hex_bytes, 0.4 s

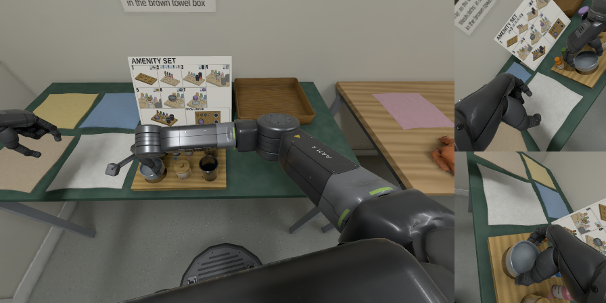R -269 516 327, 1 100 0, -75 1 67, 73, tips 16 -3 125, 24 86 126, 6 85 126, -10 43 56, -22 42 51. L -494 370 298, 0 100 0, -38 0 -92, 27, tips 15 -18 124, 16 -76 125, 6 -43 74, -10 -40 66, -21 -39 60. Base. Head -12 52. Camera 593, 1 80 60, 100 -1 0

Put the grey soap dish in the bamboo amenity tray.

80D8078E5800800800636800800800800800800800800800800800800800800800800800800800800800B8A800800800800800800800800800800800800800800800800800800800800
